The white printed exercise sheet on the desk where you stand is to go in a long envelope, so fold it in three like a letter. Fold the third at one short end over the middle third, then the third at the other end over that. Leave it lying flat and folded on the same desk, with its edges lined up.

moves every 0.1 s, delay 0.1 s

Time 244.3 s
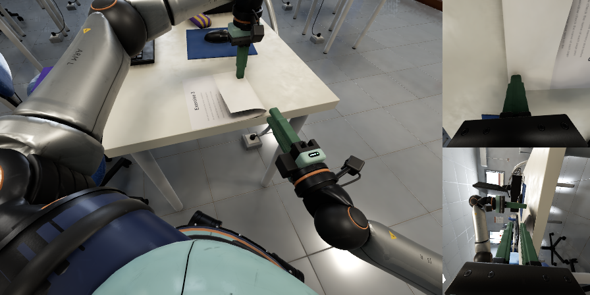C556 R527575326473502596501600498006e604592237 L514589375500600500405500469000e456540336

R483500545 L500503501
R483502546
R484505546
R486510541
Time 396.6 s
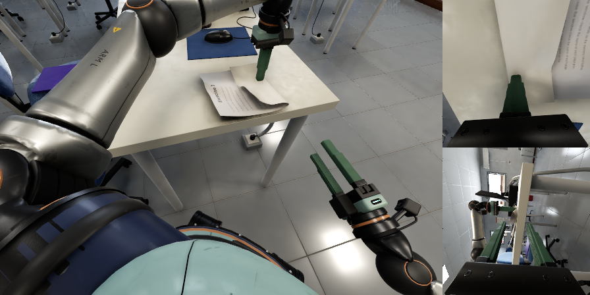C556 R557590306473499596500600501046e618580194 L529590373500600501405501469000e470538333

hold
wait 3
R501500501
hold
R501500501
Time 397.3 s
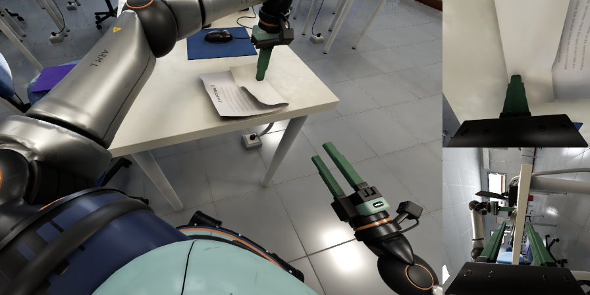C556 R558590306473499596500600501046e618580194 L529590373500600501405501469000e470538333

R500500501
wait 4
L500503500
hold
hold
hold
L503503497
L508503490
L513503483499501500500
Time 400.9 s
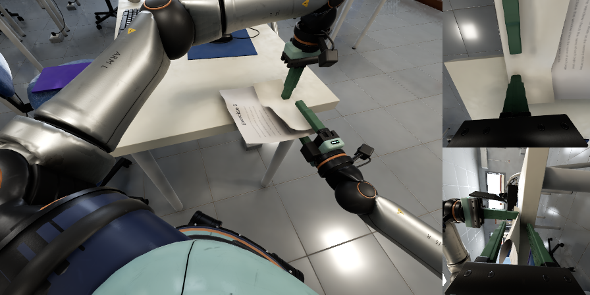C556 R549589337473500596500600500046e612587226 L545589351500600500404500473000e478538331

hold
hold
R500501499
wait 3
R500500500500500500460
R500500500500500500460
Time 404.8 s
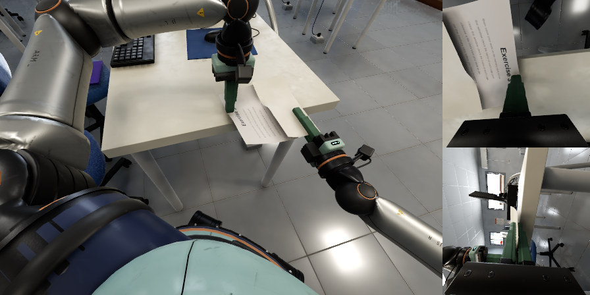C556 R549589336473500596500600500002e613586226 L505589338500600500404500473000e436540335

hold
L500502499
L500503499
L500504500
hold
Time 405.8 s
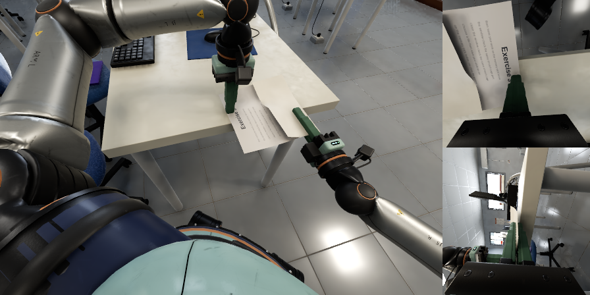C556 R549588336473500596502600501002e613585226 L505589338500600500404500474000e436540335

R499492500502500490500
R500493500503500490500 L500503500
R500493500503500490500
R499492500503500490500
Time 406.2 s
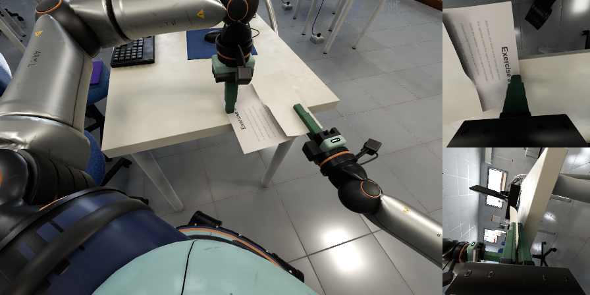C556 R549585336473500596517598505002e615581228 L505589338500600500404500474000e436540335

R499492500502500490500
R500492500502500491500
R500495500502500494500
hold
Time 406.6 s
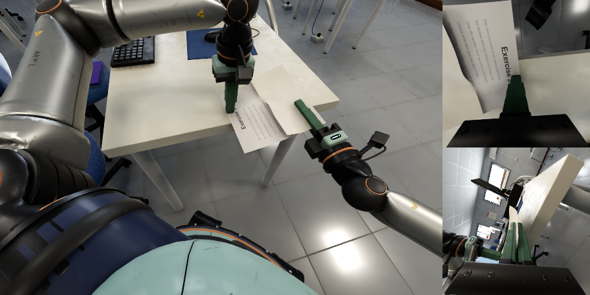C556 R549582336473500596529595508002e616577230 L505589338500600500404500474000e436540335

R501500501
hold
L499504500
hold
R500500502 L499504502
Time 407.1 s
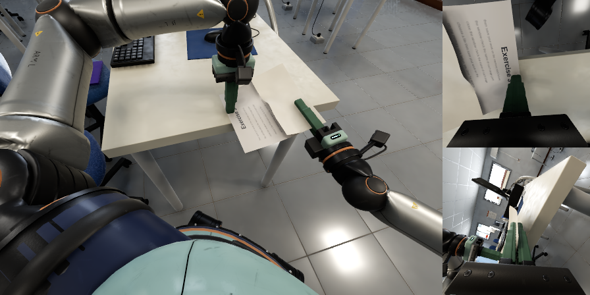C556 R549581336473500596529595508002e616577230 L505589338500600500404500474000e436540335

R498500508 L497504509
R496500517 L495505517
R492501528 L491505528
R490500535 L489505536
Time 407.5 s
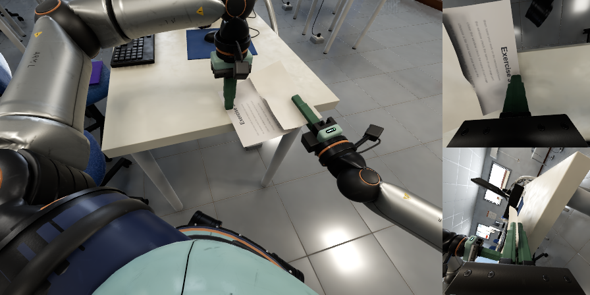C556 R547582344473500596529595508002e613578236 L504589345500600500404500474000e434541335

R489500537 L488505539
R490501535 L489505537
R493501527 L491505529
R495500517500500497500 L493505519
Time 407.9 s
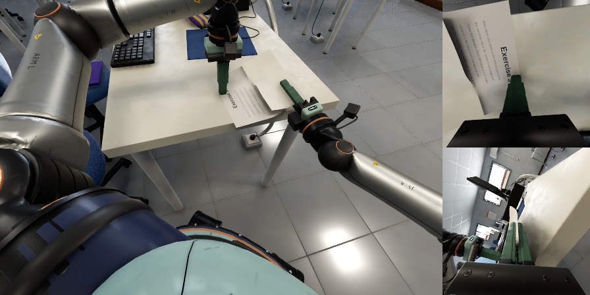C556 R543581358473500596529595508002e606578248 L500589359501600499404501474000e434541335

R496497507503500489500e499487510 L496505510
R496495501505500482500
R496494499506500478500
R496494499506500476500
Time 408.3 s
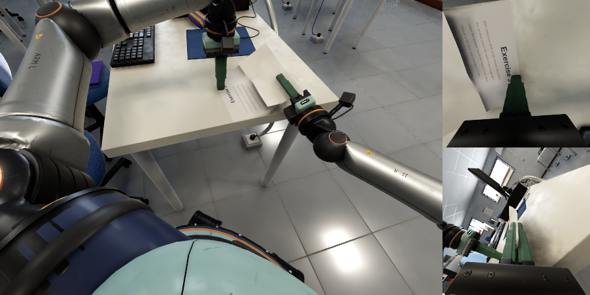C556 R541579360473500596551585514002e606571251 L499589361501600500404501474000e434541335

R495494499507500474500 L498505501
R493493498507500473500
R492493498507500473500
R492493498508500473500
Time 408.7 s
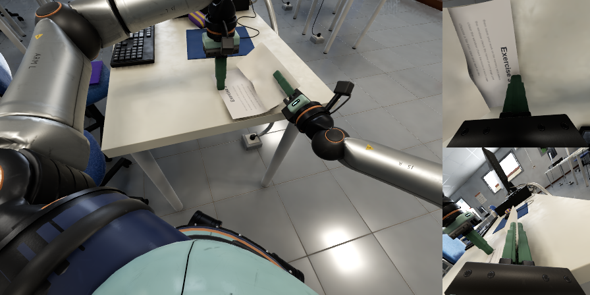C556 R538576359473500596580556522002e606561255 L499589361501600500404501474000e434541335

R491493498508500473500
R489492497507500472500
R488493497507500471500e490469511 Le499501500
R487496497507500472500e487472512
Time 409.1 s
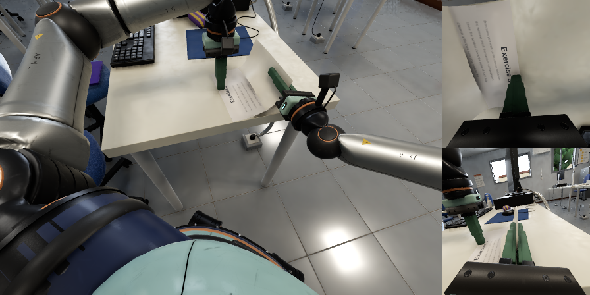C556 R534572358473500596595514526002e603549259 L499589361501600500404501474000e434541335

R487498497508500472500e486474511
R488499497507500476500e486480510
R493500498503500487500
R498501499500500496500
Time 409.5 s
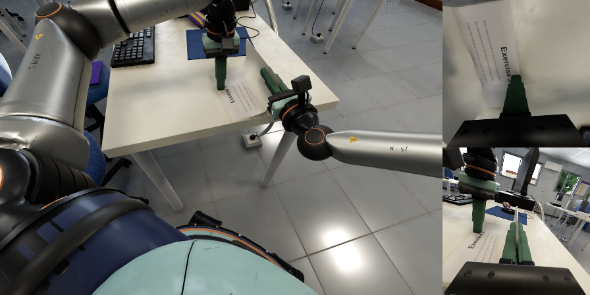C556 R529572357474500596595480526002e598541263 L499589361501600500404501474000e434541335

hold
hold
R500500501
R498500500501500497500
R492500498504500486500
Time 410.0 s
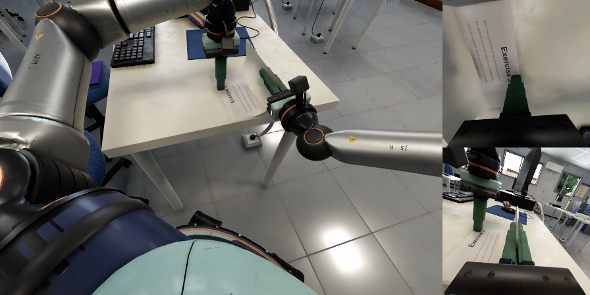C556 R529572356474500596594478526002e598541263 L499589361501600500404501474000e434541335

R486500496507500477500
R483501496507500475500
R483501496506500476500
R484501496506500477500
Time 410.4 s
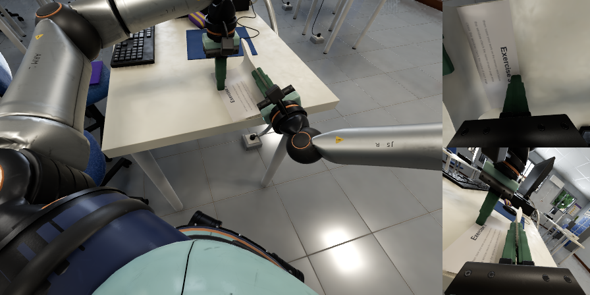C556 R522572355473500596580444522002e590533267 L499589361501600500404501474000e434541335

R485502496506500479500
R485505496505500480500
R485508496504500482500
R485509496504500484500
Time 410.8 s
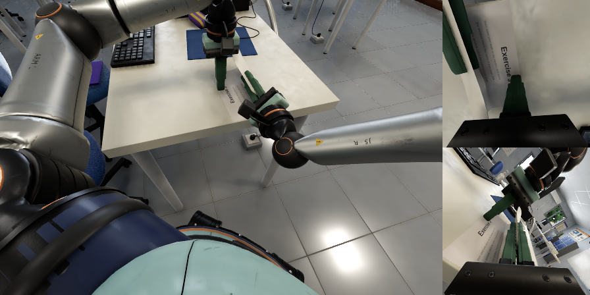C556 R515573353473500596559421517002e580528271 L499589361501600500404501474000e434541335

R488509497504500486500
R493505499502500492500e494502503
R498502500e500503501
hold
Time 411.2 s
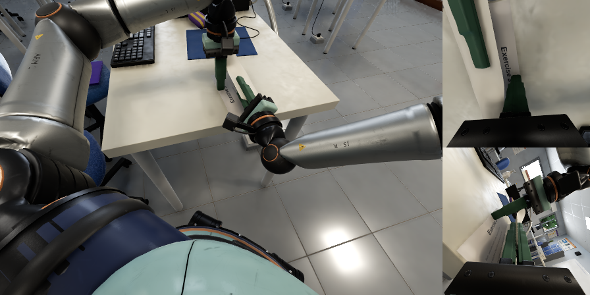C556 R512575352474500596549414513002e576528273 L499589361501600500404501474000e434541335

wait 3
R499501500
hold
hold
R505497502498500506500
R511492504496500513500
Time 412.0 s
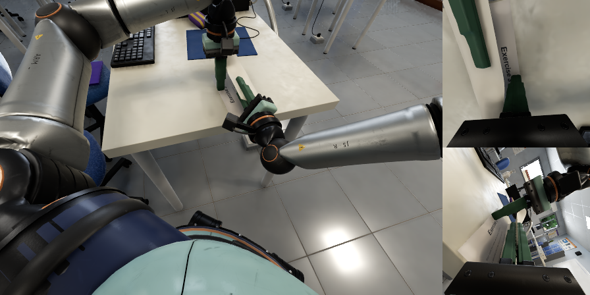C556 R512575352474500596552416515002e578529272 L499589361501600500404501474000e434541335

R515491505496500516500
R516493505495500518500
R516496505495500519500
R516498505495500520500
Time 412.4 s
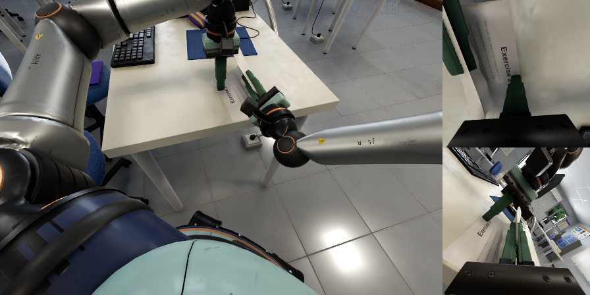C556 R519572354473500596572434520002e587532269 L499589361501600500404501474000e434541335

R516500506494500523500
R516500506493500524500
R517501505493500526500
R516501505493500527500
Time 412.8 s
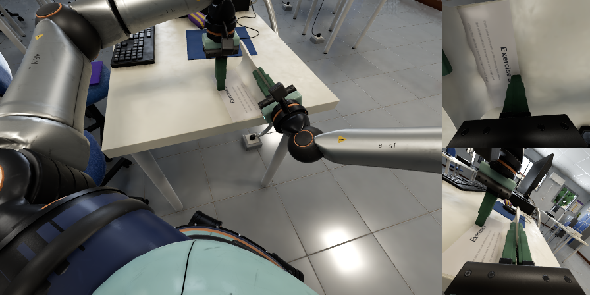C556 R526572356473500596591466525002e596541264 L499589361501600500404501474000e434541335

R515501505493500527500e515520490
R514501504492500527500
R514503504492500528500
R513505504492500527500
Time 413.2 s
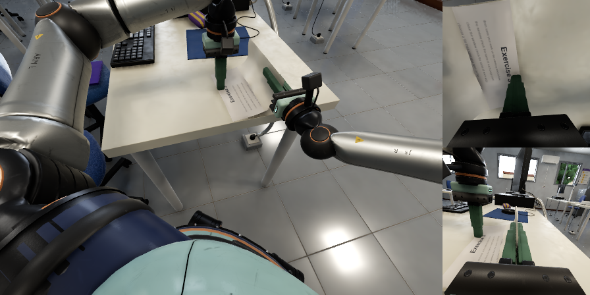C556 R533572358473500596596509527002e603550260 L499589361501600500404501474000e434541335

R513507504492500528500
R512508504492500529500
R510509503492500528500
R509509503493500527500
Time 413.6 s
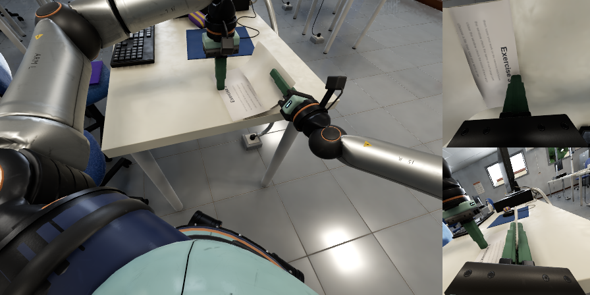C556 R538576359473500596583552523002e606561255 L499589361501600500404501474000e434541335

R508508503493500527500
R507508502493500526500
R505507502493500526500e499518493
R504507502493500524500e498516494
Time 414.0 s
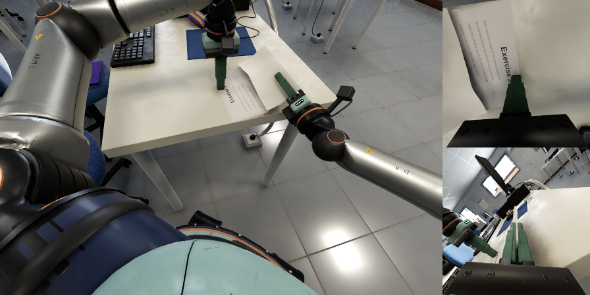C556 R541579360473500596555582516002e606572251 L499589361501600500404501474000e434541335

R504507501493500523500
R504507501494500520500
R502504501496500512500
hold
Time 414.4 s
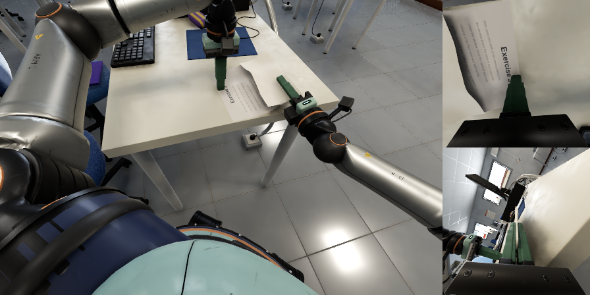C556 R542582360473500596530595508002e605578249 L499589361501600500404501474000e434541335

R499500500500500501500
hold
hold
R500501501
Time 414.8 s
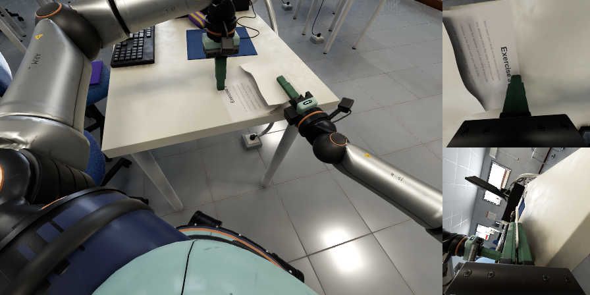C556 R542582360473500596529595508002e605579249 L499589361501600500404501474000e434541335

L499501501500500500500
L499494501501500497500
L500489501502500492500
L501489500503500488500
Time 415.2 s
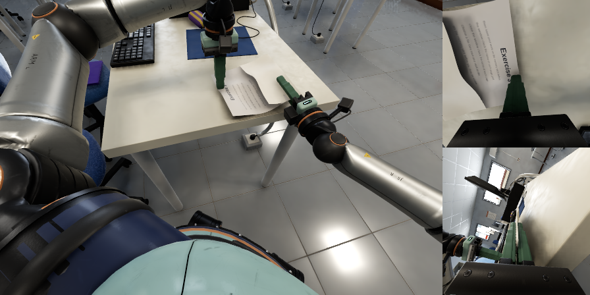C556 R542582360473500596529595508002e605579249 L499587361506600501404507474000e431541334

L501495500504500485500
L501498500504500484500
L502498501504500485500
L502498500504500485500
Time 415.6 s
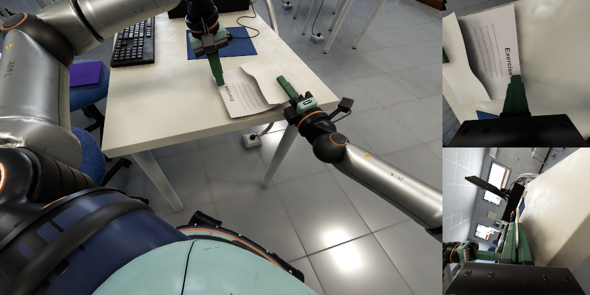C556 R542582360473500596529595508002e605579249 L499585362528596508408530475000e419544330

L501499500503500485500
L501499500503500484500
L501499500504500484500
L501500500504500485500
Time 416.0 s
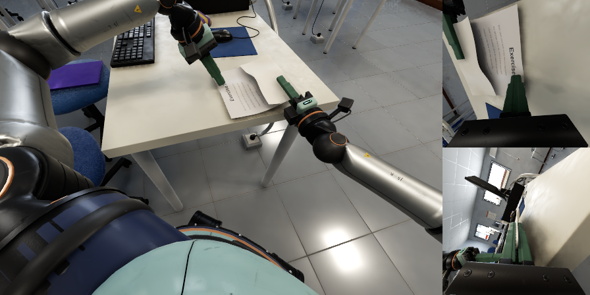C556 R542582360473500596529595508002e605579249 L500584362550586514418552477000e408548323

L501503500503500486500
L501509500502500489500
L501511500502500493500
L501507500
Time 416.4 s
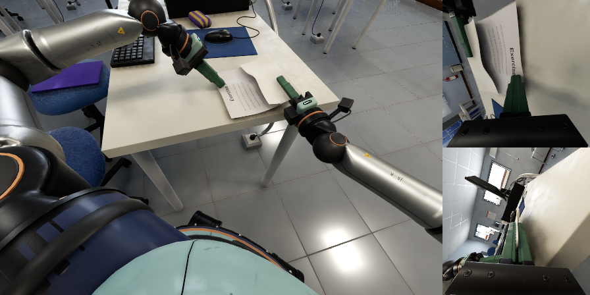C556 R542582360473500596529595508002e605579249 L500587362563576518427565479000e401551317

hold
hold
hold
hold
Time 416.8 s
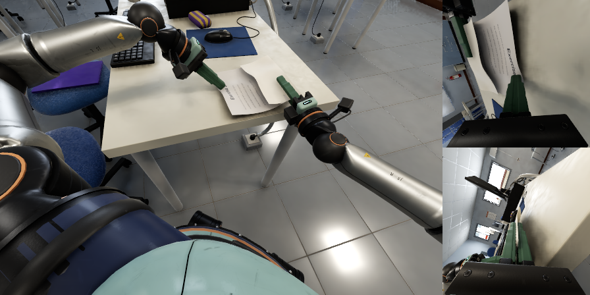C556 R542582360473500596529595508002e605579249 L500587362564575519428566480000e401551317

L500503499
hold
hold
L500504500
hold
R500500500
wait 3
L500500500500500500500
L501499499
L502498499499501499500
L503498500
L503500501
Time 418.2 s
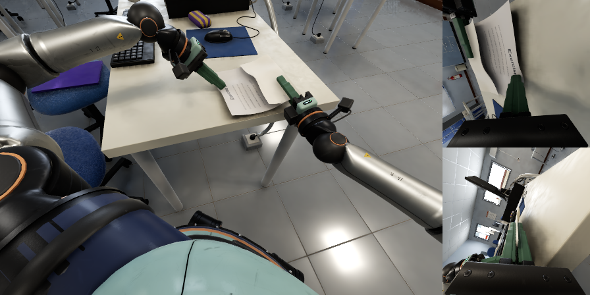C556 R542582360473500596529595508002e605579249 L500587362565574517429567480000e401551317

L503502500
L502504500
hold
hold
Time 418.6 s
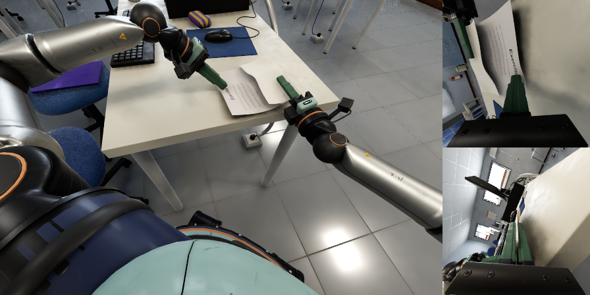C556 R542582360473500596529595508002e605579249 L502587362565574517429567480000e401551318

hold
L500503500
hold
L500504500
hold
hold
L500505500
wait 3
R499497500501500495500
R498493500503500489500
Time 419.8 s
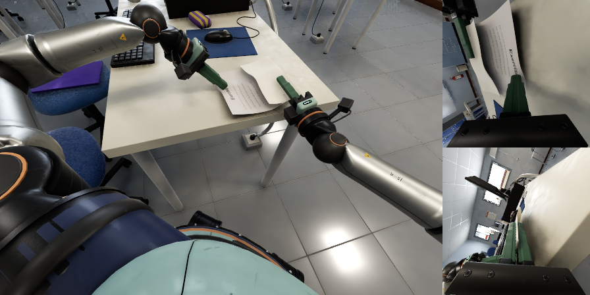C556 R542581360473500596532594509002e605578249 L502587362565574518429567480000e401551318

R497492499504500486500
R497492499504500485500
R496491499504500484500
R494490499504500483500
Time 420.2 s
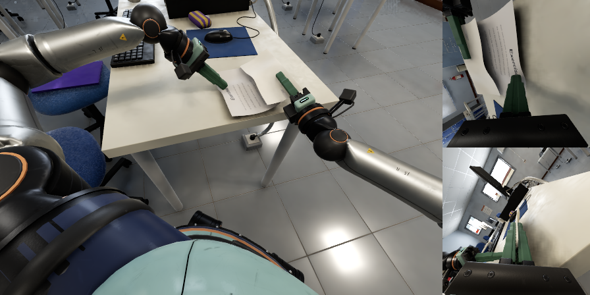C556 R540577360473500596553584515002e606570252 L502587362565574518429567480000e401551318

R493490499505500482500
R492490499505500481500
R492491498505500481500
R491491497505500481500
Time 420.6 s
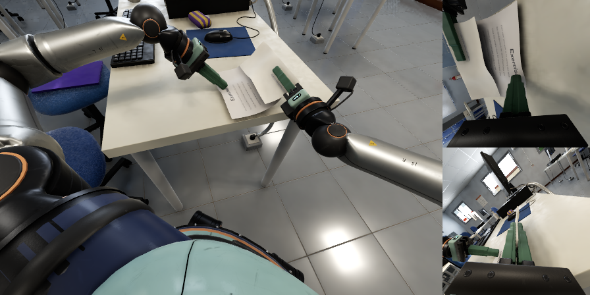C556 R537573359473500596574564520002e606561255 L502587362565574518429567480000e401551318

R490491498506500480500
R489491498506500480500
R489492497506500479500
R488494497506500478500e492474509 Le501500501
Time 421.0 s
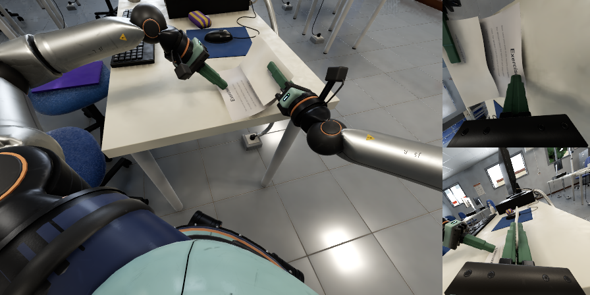C556 R532568358474500596590536525002e604552259 L502587362565574518429567480000e401551318

R487495497506500477500
R485496496506499476500
R485499496506500477500
R486500497506500478500
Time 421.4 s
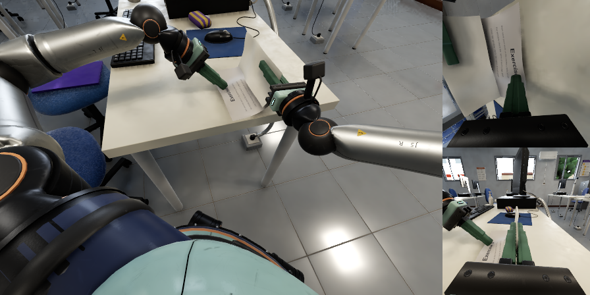C556 R526567356473500596596500527002e599542263 L502587362565574518429567480000e401551318

R485501496506500477500
R486503496506500479500
R491502498504500488500
R498501500501500496500
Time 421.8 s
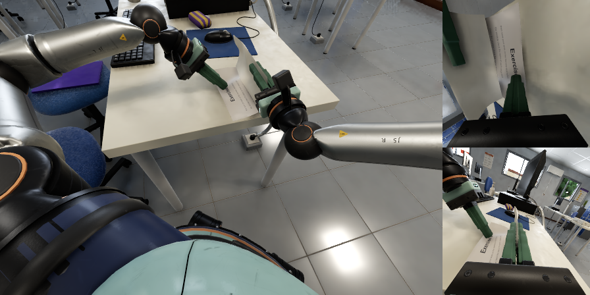C556 R521567354474500596592471525002e593536266 L502587362565574518429568480000e401551318

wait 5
R500500501
hold
hold
R500500500
R499500500500500498500
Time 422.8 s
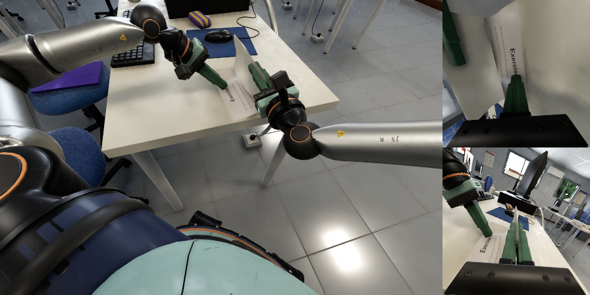C556 R521567355474500596592471525002e593536266 L502587362565574518429568480000e401551318

R494503499503500491500
R489506497505500483500
R487508497505500480500
R487509497505499479500
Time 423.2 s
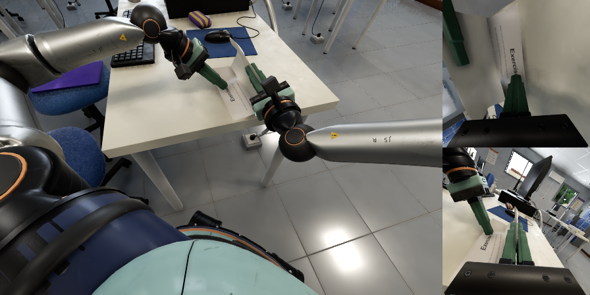C556 R518568354474500597586454523002e587532269 L502587362565574518429567480000e401551318

R489511497505500480500e480488507
R490511497505500482500
R494507499503500489500
hold
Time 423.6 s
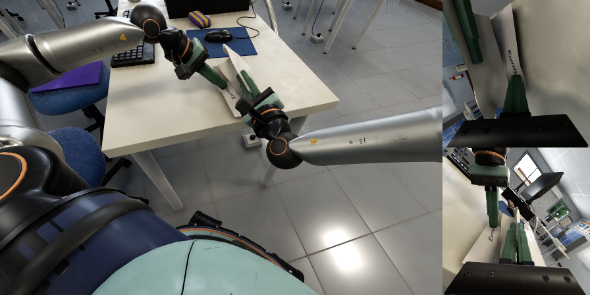C556 R513572352473500596569430519002e580529271 L502587362565574518429568480000e401551318

hold
hold
hold
hold
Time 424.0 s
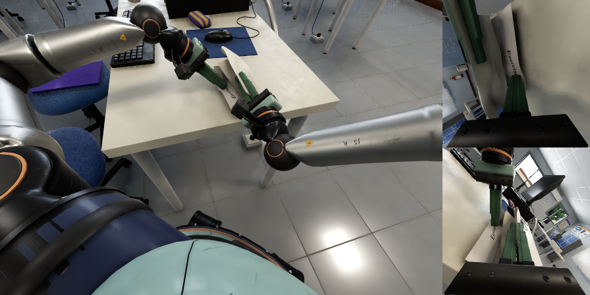C556 R513572352474500596568430519002e580529271 L502587362565574518429568480000e401551318

R504496502497500508500
R508492503495500516500
R511491504494499520500
R512491504495499520500
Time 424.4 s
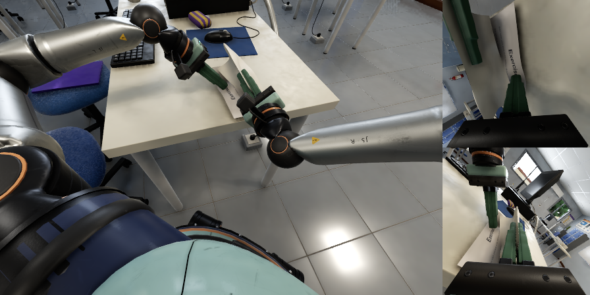C556 R515570353474501596579442522002e586531269 L502587362565574518429568480000e401551318

R513492504495500521500
R513494504494500521500
R514496504493500522500
R515497504494500522500
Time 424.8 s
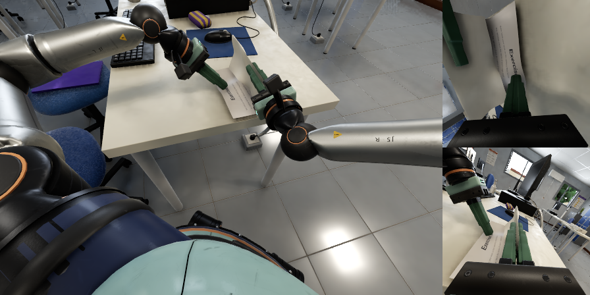C556 R521567355473500596592472526002e594537265 L502587362565574518429568480000e401551318

R515498505494500523500
R515500505494500523500e514515491
R514502504493500523500e513518491
R514504504493500523500e512521491
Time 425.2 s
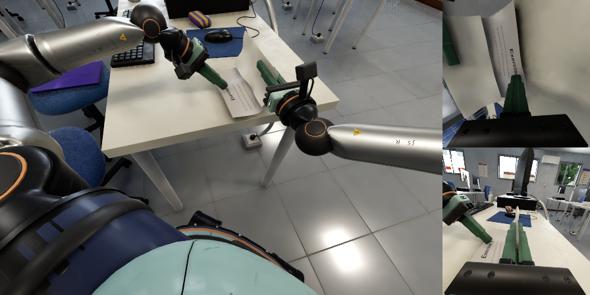C556 R528566356473500596596508527002e601545261 L502587362565574518429568480000e401551318

R514506505494500523500
R513507504494500523500
R513507503494500522500
R512508504494500521500
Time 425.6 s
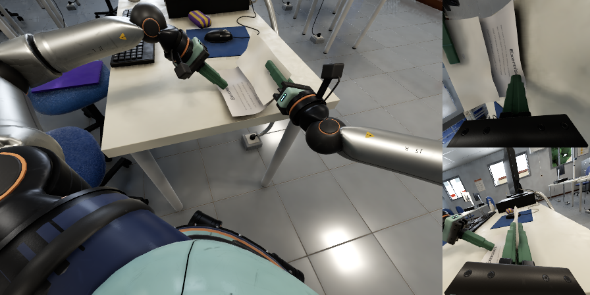C556 R534569358473500596587543524002e605555257 L502587362565574518429568480000e401551318

R510510504494500520500
R510510503494500519500
R509510502495501519500
R508510502495501518500
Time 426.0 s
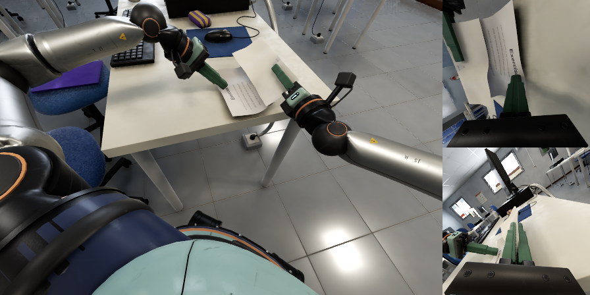C556 R538573359473500596569569519002e606564254 L502587362565574518429568480000e401551318

R508511502495500518500
R507510502495500517500
R506509502496500516500
R505509502496500515500
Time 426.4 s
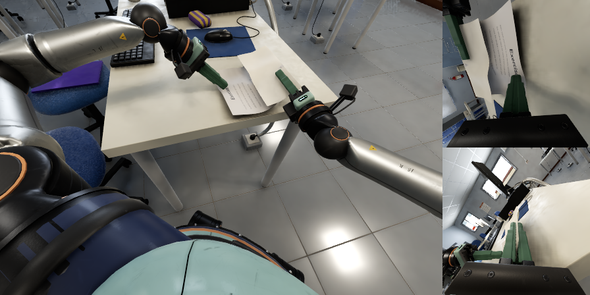C556 R541577360473500596548587513002e606573251 L502587362565574518429568480000e401551318

R504509501496501514500
R503508501496501513500
R502505501498500508500
hold
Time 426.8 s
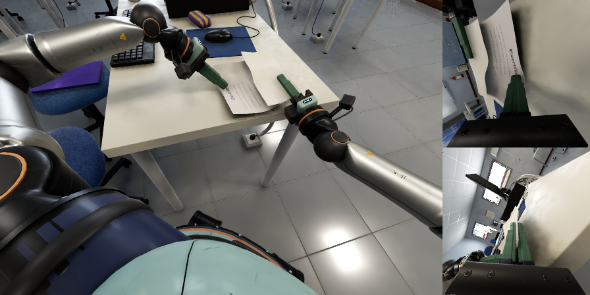C556 R542581360473501596530595508002e605579249 L502587362565574518429568480000e401551318

hold
hold
hold
hold
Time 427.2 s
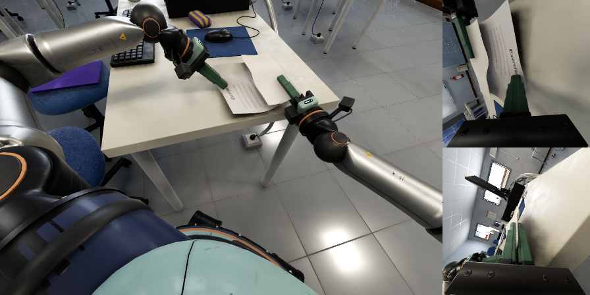C556 R542581360473500596529595508002e605579249 L502587362565574518429568480000e401551318

L499499500500500501500
L496489500499500504500
L495479501499500507500
L497481503498499511500
